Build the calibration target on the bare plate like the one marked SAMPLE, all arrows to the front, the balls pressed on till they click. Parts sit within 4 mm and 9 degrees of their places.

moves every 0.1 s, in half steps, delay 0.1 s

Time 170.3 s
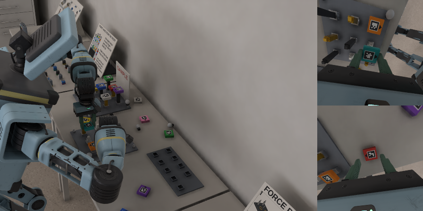C533 R467766536500600500535500406058e474712460 L438752584500600500412500453043e411685656

L498550499498500499500
L500536500
L502522501
hold
L500502500
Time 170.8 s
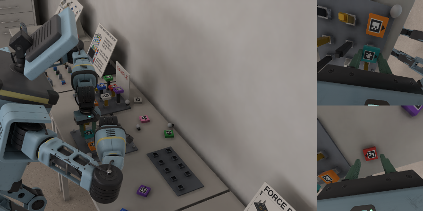C533 R467766536500600500535500406058e474712460 L437762584500600500412500453043e412691656

hold
hold
L500502500501500498500
L500504500503500500500
L500504500
L503504500
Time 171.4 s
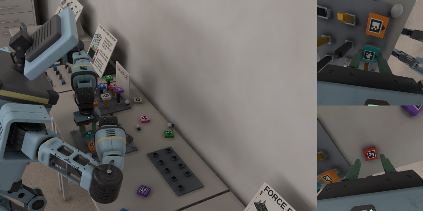C533 R467766536500600500535500406058e474712460 L437763584500600501412501453043e412692655

L500506500
L500506500
L500504500
L500504500
L500504500
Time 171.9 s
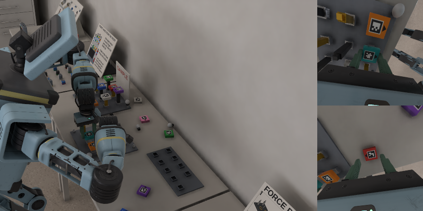C533 R467766536500600500535500406058e474712460 L438764584500600501412501453043e413692655

L500504500
L500504500
L500504500
L500504500
L500504500
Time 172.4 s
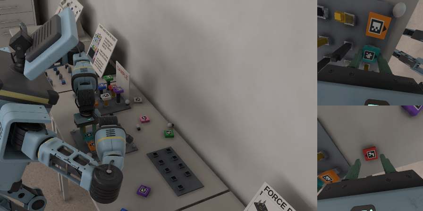C533 R467766536500600500535500406058e474712460 L438765584500600501412500453043e413693655

hold
L500502500
hold
L500504500
hold
L500500500
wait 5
L500500500500500500515
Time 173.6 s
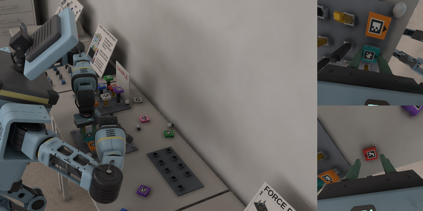C533 R467766536500600500535500406058e474712460 L438766584500600501412501453043e413693655

L500500500500500500512
hold
hold
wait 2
L500492500
L499482502
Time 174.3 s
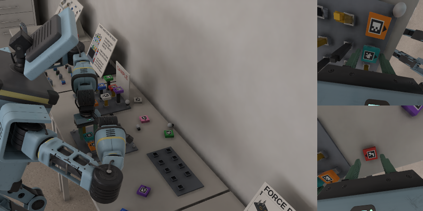C533 R467766536500600500535500406058e474712460 L438766584500600501412500453055e413693655

L500468500
L500454500
L500442507500498500500
L496438515500492500500
L495458516500480500500
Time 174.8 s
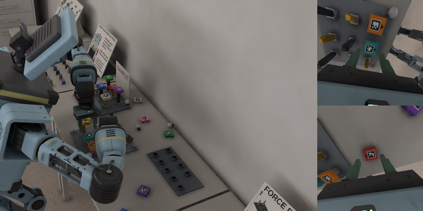C533 R467766536500600500535500406058e474712460 L437754585500600501413501452055e411688656

L494480518500470500500
L496492519500464500500
L496496519500462500500
L494500521500462500500
L494500521500464500500e486490515
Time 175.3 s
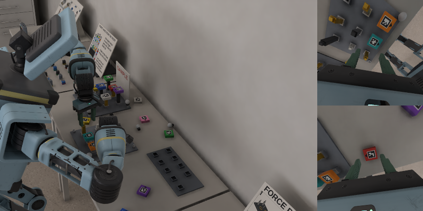C533 R467766536500600500535500406058e474712460 L436749590501600501431501427055e407684661

L496500522500464500500e486486515
L496500522500462500504e485492516
L496498522500462500500
L494500521500464500500
L494500521500464500497
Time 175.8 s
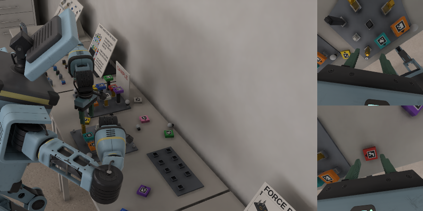C533 R467766536500600500535500406058e475713460 L435749596500600501461501408059e403682665

L494500521500462500500
L494500521500462500500
L494500521500464500500
L493500522500464500500
L496500522500462500500
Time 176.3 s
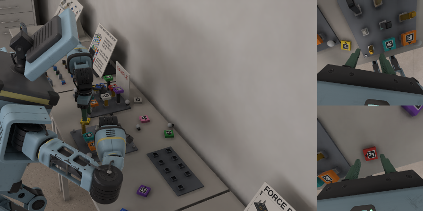C533 R467766536500600500535500406058e475713460 L433749602500600501496501400056e399681670

L496500522500462500500
L494500521500464500500
L494500521500464500500e483492512
L494500521500464500500e483492512
L494500521500462500500e483496512
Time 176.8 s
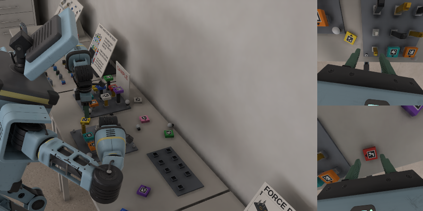C533 R467766536500600500535500406058e474712460 L431749609501600500535500406056e393680674

L494502521499462502500e483500512
L494500521500464500500e483500512
L496500522500464500500e482496511
L494500521500464500500
L494500521500462500500
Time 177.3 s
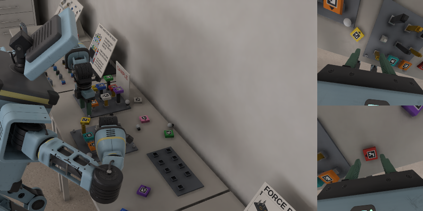C533 R467766536500600500535500406058e475713460 L430750615500600500566500424056e388680678

L494498521500462500500
L494502521500464500504
L496500522500464500500
L496498522500462500500
L494500521502462501497
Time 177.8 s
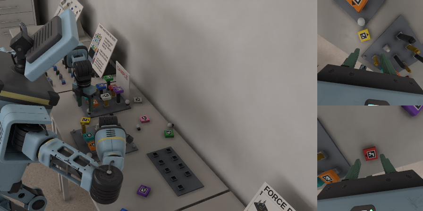C533 R467766536500600500535500406058e475713460 L429749620500600500586500449060e384680681

L494502521502464501500
L494504521500464500500
L494506521500464500500e483496510
L496508519500464500500
L497514518500466500500
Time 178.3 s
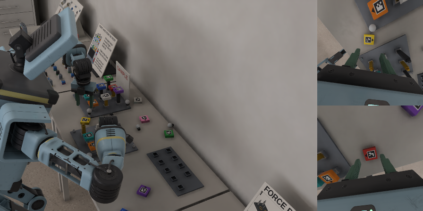C533 R467765536501600500535500406058e474712460 L427749626500600500598500483057e379680683

L494538518500478500500
L496548519
L496556512500498500500
L498550503
L500536500
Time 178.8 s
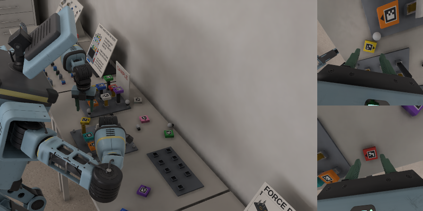C533 R467766536500600500535500406058e474711460 L426761630500600500600500497057e377685686

L501522498e506506499
L500510500e504498498
hold
hold
hold
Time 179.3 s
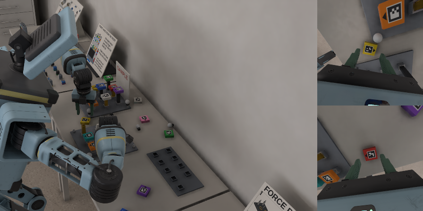C533 R467766536500600500535500406058e474712460 L426766630500600500600500496057e378687685

L501506498
L501514498
L500524500
L500532500
L498538499
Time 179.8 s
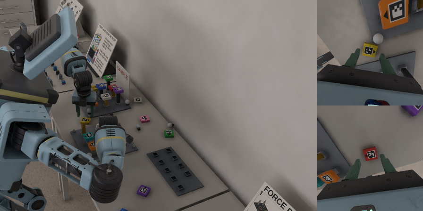C533 R467766536500600500535500406058e474712460 L426769630500600500600500496057e379689685

L500538497498502499500
L501528498
L500516500500500500500
hold
hold
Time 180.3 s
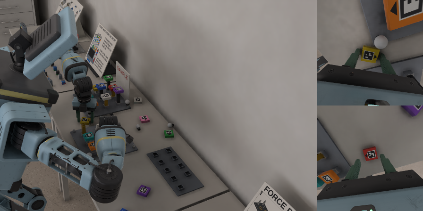C533 R467766536500600500535500406058e474712460 L426777629500600500600500496057e380694685

L500500500500500500494
hold
L500500500500500500494
hold
L500500500500500500494
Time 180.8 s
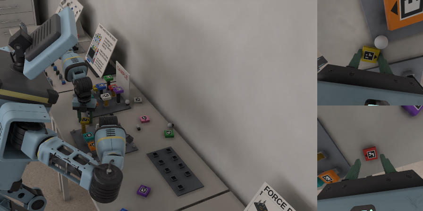C533 R467766536500600500535500406058e474712460 L426777629500600500600500496045e380694685

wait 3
L500500500500500500494
hold
hold
L500492500
L500482500
L500466500e497476500
L500454500e494468501
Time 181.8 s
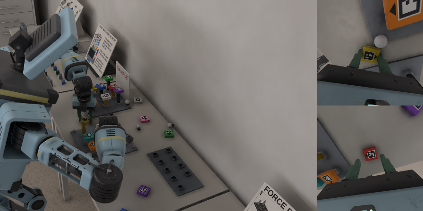C533 R467766536500600500535500406058e474712460 L426775629500600500600500496043e380693685

L501440498
L504434498500502500500
L502454497499514502500
L505472496499526502500
L506482495500534500500
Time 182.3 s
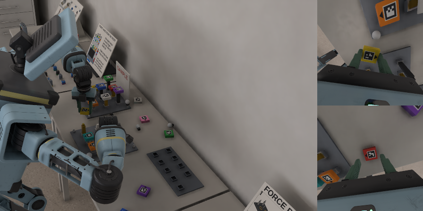C533 R467766536500600500535500406058e475712460 L426761629500600499600500491043e378685685

L506484495501536498500
L505486496500536500500
L505486496500536500500e506488495
L505486494500536500500
L506486492500536500500
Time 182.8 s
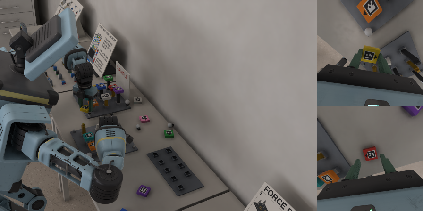C533 R467766536500600500535500406058e474712460 L428756628500600500591500459043e379683684

L506490492500536500500
L508488493500536500500
L509488492500536500500
L509490492500536500500
L509490492500536500500
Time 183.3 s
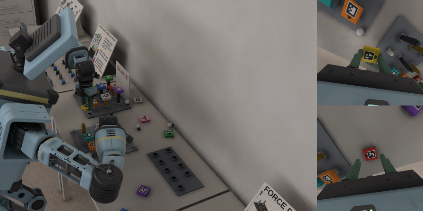C533 R467766536500600500535500406058e474712460 L430753625500600500571500430043e381682683

L509490492500538500500
L509492492500538500500e510494493
L509494492500536500500e510494493
L510492490498534499500e510498493
L510494487498536499500e510500493
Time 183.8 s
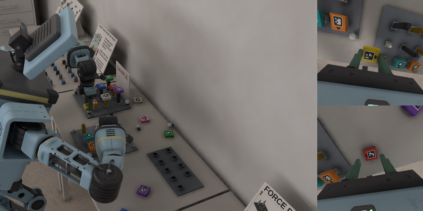C533 R467766536500600500535500406058e474712460 L432750623500600500542500409043e384681681

L508494489500536500500e512496491
L510494490500536500500
L511494488500536500500
L511494488500536500500
L511498488500536500500
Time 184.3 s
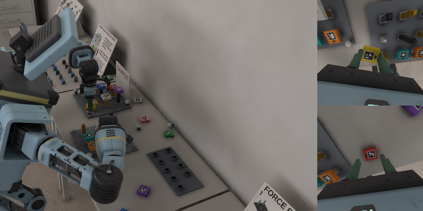C533 R467766536500600500535500406058e475712460 L436748619500600500505500400043e388681679

L511498488500536500500
L511498488501536498500
L511498488501536498500
L510498490500536500500
L510498487500536500500
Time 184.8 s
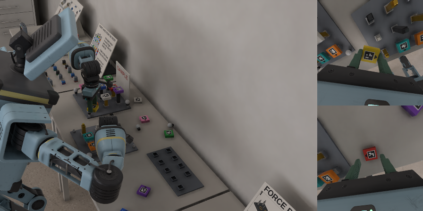C533 R467766536500600500535500406058e474712460 L438748617500600500474500403043e391682677

L510498487498536499500e512498491
L511498488498538499500e510498490
L510498490500536500500
L510500490500536500500
L511500488500536500500
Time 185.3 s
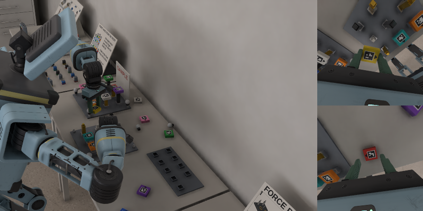C533 R467766536500600500535500406058e474712460 L441747613500600500442500419043e394682674

L511498488500536500500
L511496488500534500500
L510498490500532500500
L506498492500526500500
L505498494500520500500
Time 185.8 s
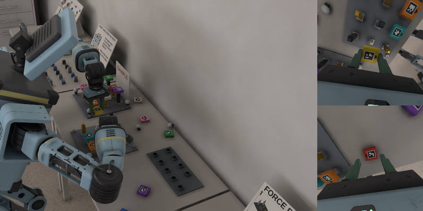C533 R467766536500600500535500406058e474712460 L444747610500600500418500442043e397684672

L504500495500514500500
L502500497500508500500
hold
hold
hold
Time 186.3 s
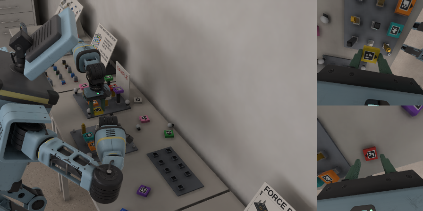C533 R467766536500600500535500406058e474712460 L445747609500600500412500452043e399684671

L500508500
L500518500
L501534498
L500548497e508518496
L500554497501500498500
L500550497
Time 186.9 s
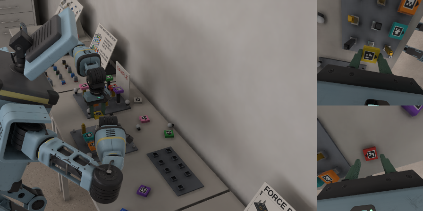C533 R467766536500600500535500406058e475712460 L445754609500600500412500452043e400687670

L500536497
L500522500
hold
hold
L500500500
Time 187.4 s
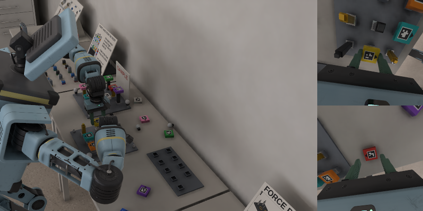C533 R467766536500600500535500406058e475713460 L445763609500600500412501452043e401692670

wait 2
L500502500
L500504500500500503500
L500506500
L500506500500500500500
L500504500
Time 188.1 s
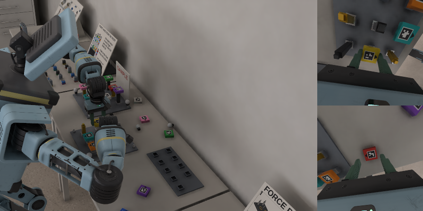C533 R467766536500600500535500406058e475713460 L445764609499600500412500452043e401692670

L499504502
L500504500
L500506500
L500506500
L500504500
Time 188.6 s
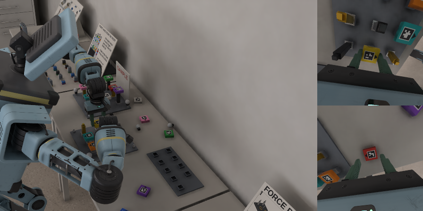C533 R467766536500600500535500406058e475713460 L445765609500600500412500452043e401693670

L500502500
L500504500
L500504500
hold
L500502500
